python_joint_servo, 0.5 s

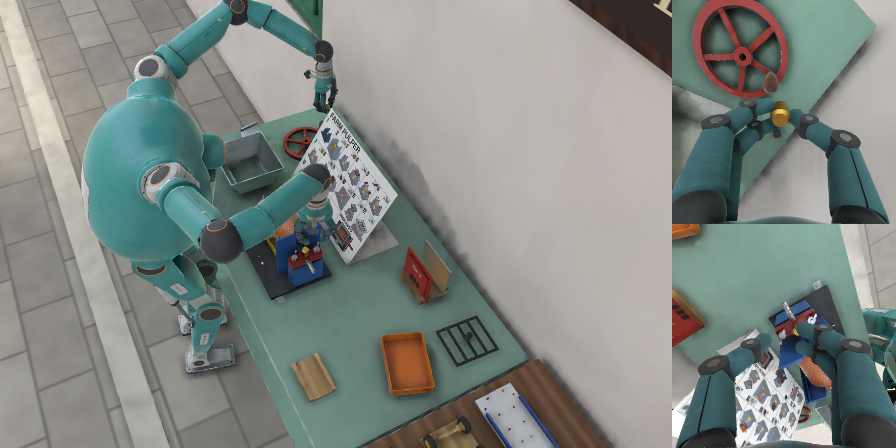R joints 132 99 -115 118 109 -82 -126, 376 -363 263, 0 0 -100, -96 27 0, 26, tips 0 -22 146, 12 22 147, -12 21 147. L joints 119 55 -125 75 -57 57 68, 593 269 160, 11 0 -99, 77 63 9, 11, tips 0 13 145, 12 -18 146, -12 -12 146. Torso joints 469. Base. Camera 97 -1354 1581, 20 60 -77, 96 -28 4
right.servo_j([2.303, 1.735, -2.007, 2.059, 1.908, -1.437, -2.206])
right.gripper.move(0.026)
right.move_thumb(0.000, -0.022, 0.146)
right.move_index(0.012, 0.022, 0.147)
right.move_middle(-0.012, 0.021, 0.147)
left.servo_j([2.071, 0.956, -2.189, 1.312, -0.996, 0.991, 1.179])
left.gripper.move(0.011)
left.move_thumb(0.000, 0.013, 0.145)
left.move_index(0.012, -0.018, 0.146)
left.move_middle(-0.012, -0.012, 0.146)
torso.move(0.469)
base.move(0.000, 0.000, 0.000)

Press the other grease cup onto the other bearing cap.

right.servo_j([2.304, 1.736, -2.006, 2.059, 1.907, -1.438, -2.206])
right.gripper.move(0.027)
left.servo_j([2.214, 1.072, -2.128, 1.716, -1.089, 1.030, 0.905])
left.gripper.move(0.000)
left.move_thumb(0.000, 0.003, 0.141)
left.move_index(0.012, -0.010, 0.144)
left.move_middle(-0.012, -0.006, 0.144)
